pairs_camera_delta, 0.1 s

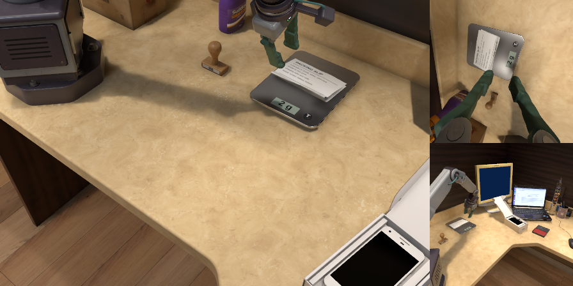R 129 -173 879, 23 44 87, -59 77 -24, 32. Camera 693, -1 -68 -73

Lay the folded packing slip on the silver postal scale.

done
